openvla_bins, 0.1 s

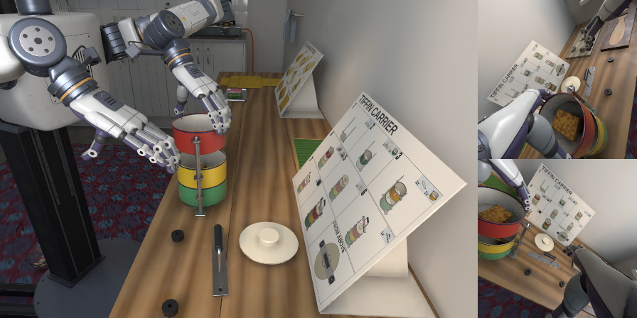R -190 10 553, -1 88 47, 99 7 -10, 96, tips 15 -35 108, 21 127 109, 4 129 110, -13 129 106, -31 124 85. L -95 -80 730, 1 88 48, -78 -30 56, 96, tips 15 18 119, 21 -118 117, 4 -115 121, -12 -111 120, -28 -108 100. Base. Camera 473, 1 -88 -47

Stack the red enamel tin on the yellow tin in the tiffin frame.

128 128 128 128 128 128 255 128 128 128 128 128 128 128 128 128 128 128 128 128 128 128 128 130 129 128 128 128 255 128 128 128 128 128 128 128 128 128 128 128 128 128 128 128 128 128 128
